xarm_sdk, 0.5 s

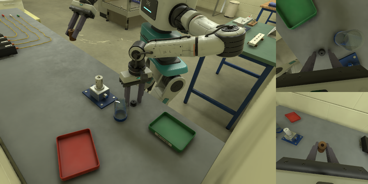R 563 18 1048, 54 47 -69, 66 -76 0, 32. L 349 387 866, 0 0 -100, 100 10 0, 52. Base. Camera 589 918 1417, -33 -69 -64, -93 36 10
right.set_servo_cartesian([562.9, 18.1, 1048.2, -180.0, -46.0, 40.9])
right.set_gripper_position(213)
left.set_servo_cartesian([348.8, 386.9, 866.1, -179.9, -0.1, 95.7])
left.set_gripper_position(345)
base.move(0.0, 0.0, 0.0)

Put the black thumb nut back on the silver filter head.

right.set_servo_cartesian([562.9, 18.2, 1048.3, -179.9, -46.0, 40.9])
right.set_gripper_position(187)
left.set_servo_cartesian([348.8, 386.9, 866.6, -180.0, 0.0, 95.7])
left.set_gripper_position(79)
base.move(-0.2, 0.0, 0.0)
